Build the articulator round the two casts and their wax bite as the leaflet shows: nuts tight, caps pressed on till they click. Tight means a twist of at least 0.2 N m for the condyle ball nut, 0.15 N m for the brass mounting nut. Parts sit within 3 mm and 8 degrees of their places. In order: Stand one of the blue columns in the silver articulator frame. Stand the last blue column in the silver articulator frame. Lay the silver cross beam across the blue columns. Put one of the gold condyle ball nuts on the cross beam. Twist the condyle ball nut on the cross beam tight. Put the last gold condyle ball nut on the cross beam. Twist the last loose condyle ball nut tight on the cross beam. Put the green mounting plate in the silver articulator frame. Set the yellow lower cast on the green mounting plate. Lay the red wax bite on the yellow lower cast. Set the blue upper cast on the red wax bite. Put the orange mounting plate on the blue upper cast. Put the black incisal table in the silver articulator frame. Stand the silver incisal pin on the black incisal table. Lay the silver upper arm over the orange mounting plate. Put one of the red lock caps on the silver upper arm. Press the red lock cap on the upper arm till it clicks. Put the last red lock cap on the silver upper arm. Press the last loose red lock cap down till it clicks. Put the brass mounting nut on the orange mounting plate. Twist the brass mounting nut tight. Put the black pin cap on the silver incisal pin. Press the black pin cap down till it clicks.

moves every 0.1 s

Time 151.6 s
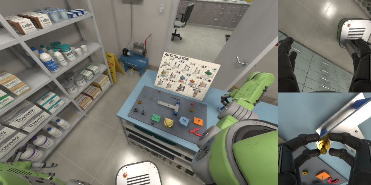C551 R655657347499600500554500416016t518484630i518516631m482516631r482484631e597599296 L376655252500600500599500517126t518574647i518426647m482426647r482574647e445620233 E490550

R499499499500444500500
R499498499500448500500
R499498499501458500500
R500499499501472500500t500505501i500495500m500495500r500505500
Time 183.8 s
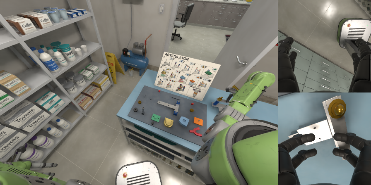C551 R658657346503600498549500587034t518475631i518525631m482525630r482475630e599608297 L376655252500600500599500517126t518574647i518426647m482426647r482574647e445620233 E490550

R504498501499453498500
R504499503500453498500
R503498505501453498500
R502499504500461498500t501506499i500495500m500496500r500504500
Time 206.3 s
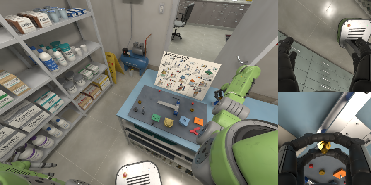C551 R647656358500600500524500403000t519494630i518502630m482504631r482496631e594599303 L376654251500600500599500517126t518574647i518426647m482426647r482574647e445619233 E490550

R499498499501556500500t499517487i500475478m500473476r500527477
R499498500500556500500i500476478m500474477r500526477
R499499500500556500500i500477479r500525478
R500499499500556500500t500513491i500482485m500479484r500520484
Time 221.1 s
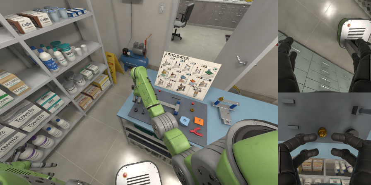C551 R498660363500600500467500405026t518479631i518521630m482521630r482479630e526615294 L376654252500600500599500517126t518574647i518426647m482426647r482574647e446619233 E490550

R503500499
hold
hold
hold
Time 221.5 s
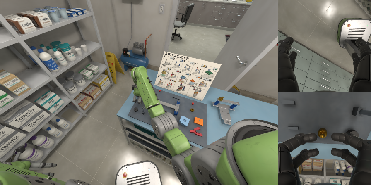C551 R498660363500600500467500405026t518479631i518521630m482521630r482479630e526615294 L376654252500600500599500517126t518574647i518426647m482426647r482574647e446619233 E490550

R502507501
R504515503
R504519502501500501500
R502518501
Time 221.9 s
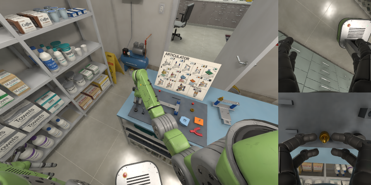C551 R499667364500600500467500405026t518479631i518521630m482521630r482479630e527618294 L376654251500600500599500517126t518574647i518426647m482426647r482574647e446619233 E490550

R502515500
R501513499
R501512499
R501510499
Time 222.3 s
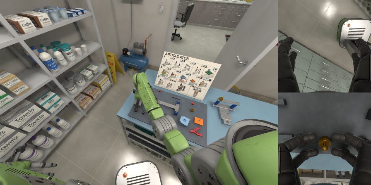C551 R499673364500600500467500405026t518479631i518521630m482521630r482479630e527621293 L376654252500600500599500517126t518574647i518426647m482426647r482574647e446619233 E490550

R501506499
hold
hold
Rt500504500i500498500m500497500r500503500
Rt500506500i500495500m500495500r500505500
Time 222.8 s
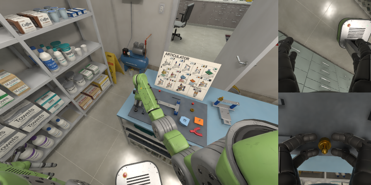C551 R499674364500600501467500405025t518479631i518520630m482521630r482480630e527622293 L376654252500600500599500517126t518574647i518426647m482426647r482574647e446619233 E490550

hold
Rt500504500i500495500m500495500r500505500
Ri500495500m500495500r500505500
Rt500502500i500495500m500495500r500505500
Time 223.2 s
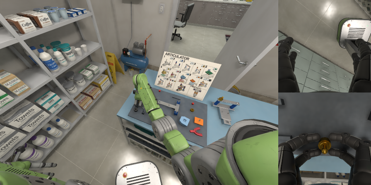C551 R499674364500600501467500405013t518485631i518515630m482515630r482486630e527622293 L376654252500600500599500517126t518574647i518426647m482426647r482574647e446619233 E490550

R501498499t500503500i500495500m500495500r500505500
R501495499t500503500i500495500m500495500r500505500
R501491500t500504500i500495500m500495500r500505500
R500483499t500504500i500495500m500495500r500505500
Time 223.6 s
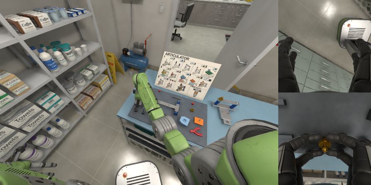C551 R499672364500600501467501405004t518489631i518509630m482509631r482491631e527621293 L376654252500600500599500517126t518574647i518426647m482426647r482574647e446619233 E490550

R500475499t500504500i500495500m500495500r500505500
R501468499t500504500
R501465499t500504500
R501469499t500503498i500494497m500493496r500507496
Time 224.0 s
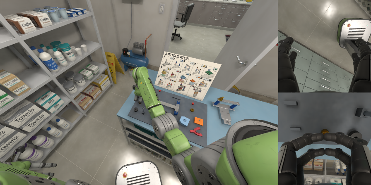C551 R499659364500600501467501405000t518493631i518506631m482507632r482494632e527615294 L376654251500600500599500517126t518574647i518426647m482426647r482574647e446619233 E490550

R500478499t500510492i500483488m500482488r500518488
R501489499t500516486i500474479m500474478r500526478
R501496500t500518486i500474477m500472476r500528476
Ri500475479
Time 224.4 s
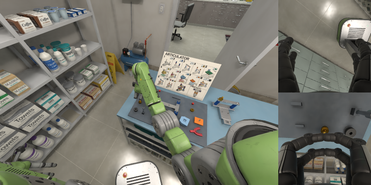C551 R499654364500600501467501405000t519494630i518504630m482505630r482495630e527612295 L376654252500600500599500517126t518574647i518426647m482426647r482574647e446619233 E490550

Rt500517487m500474478r500526478
R501501499t500516487
R501506498t500510492i500483487m500482486r500518486
R500512498499500500500t500496500i500502497m500501496r500499496
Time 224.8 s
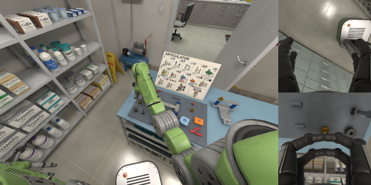C551 R499655364500600501467500405000t519494630i518504630m482505630r482495630e527613295 L376654251500600500599500517126t518574647i518426647m482426647r482574647e446619233 E490550

R500515498t500486502i500515501m500514500r500485500
R500513499t500485502i500517501m500516501r500484501
R501507499
R501502499t500496500r500493501
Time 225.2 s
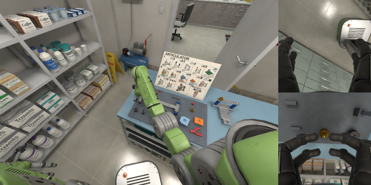C551 R499660364500600499467499405022t519480631i518518630m482518630r482482630e527615294 L376654251500600500599500517126t518574647i518426647m482426647r482574647e446619233 E490550

Rt500499499
hold
R501500499
R501507499
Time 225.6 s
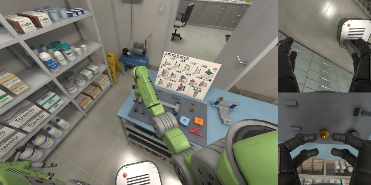C551 R499661364500600500467500405026t519479630i518521630m482521631r482479631e527616294 L376654252500600500599500517126t518574647i518426647m482426647r482574647e446619233 E490550

R501515499
R501518500
R501517500
R501515499501501500500
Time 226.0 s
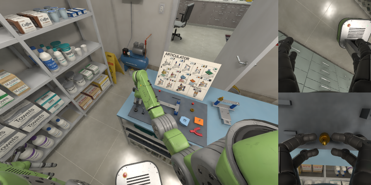C551 R499669364500600499467499406026t519479630i518521630m482521631r482479631e527619294 L376654251500600500599500517126t518574647i518426647m482426647r482574647e446619233 E490550

R501513499
R501512499
R501510499
R500506499
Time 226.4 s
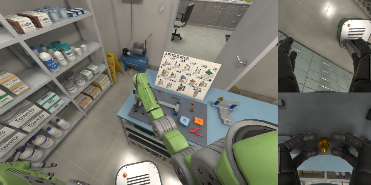C551 R499674364500600500467500406026t519479630i518521630m482521631r482479631e527622293 L376654252500600500599500517126t518574647i518426647m482426647r482574647e446619233 E490550

hold
hold
Rt500504500i500497500m500497500r500503500
Rt500506500i500495500m500495500r500505500
Rt500506500
